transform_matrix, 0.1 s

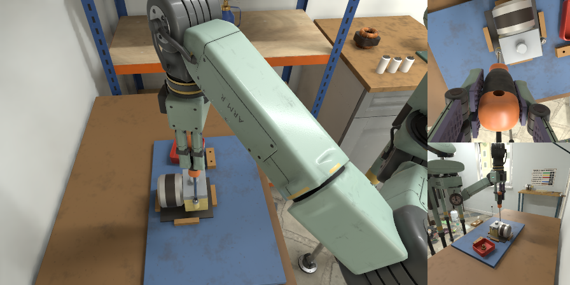R 668 -95 251, 0 0 -100, -39 -92 0, 31. Camera 710 239 632, -16 -67 -73, -97 23 0
matrix: 0.921 -0.391 0.003 0.668 -0.391 -0.921 0.004 -0.095 0.001 -0.005 -1.000 0.251; gripper: 0.031

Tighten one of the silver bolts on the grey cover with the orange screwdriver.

matrix: 0.964 -0.267 0.003 0.667 -0.267 -0.964 0.004 -0.096 0.001 -0.005 -1.000 0.258; gripper: 0.020
